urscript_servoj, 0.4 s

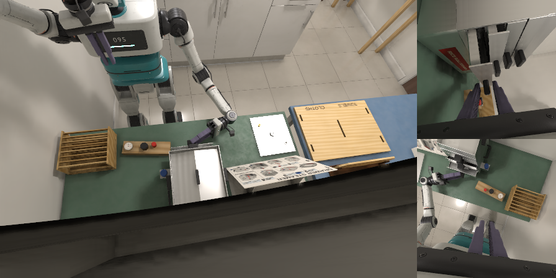R joints 145 18 -91 93 -40 98 -108, 302 -20 501, 8 4 -100, 15 -99 -3, 12. L joints 7 19 20 69 107 -87 -7, 494 249 100, 47 -88 1, -2 0 100, 32. Torso joints 371. Base. Camera 868 191 1056, -37 14 -92, 17 98 8
servoj([2.5308, 0.3067, -1.5832, 1.6226, -0.7047, 1.7165, -1.8915]) # right
rq_move(231) # right
servoj([0.1296, 0.3368, 0.3405, 1.2122, 1.8615, -1.5131, -0.1309]) # left
rq_move(192) # left
set_torso([0.371])
set_base([0.000, 0.000, 0.0000])

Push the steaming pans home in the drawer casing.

servoj([0.0976, 0.3366, 0.3533, 1.2447, 1.8697, -1.5171, -0.1257]) # left
